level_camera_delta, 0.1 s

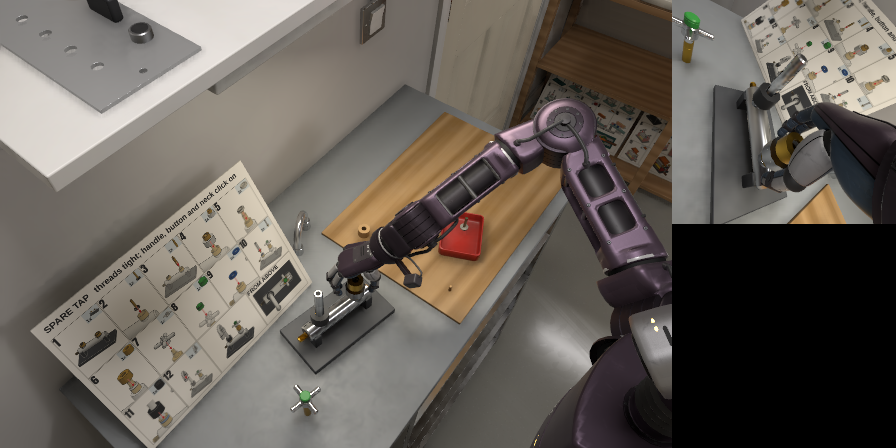R 25 876 520, 0 100 1, -100 0 1, 47, tips 13 10 104, 20 69 106, 5 69 106, -8 34 51, -18 34 45. Base. Camera 965, -1 79 61, 100 1 0

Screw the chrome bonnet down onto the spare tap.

R500499500499481500499t500501500i500501500m500501500r500500502l500500503 B500500500
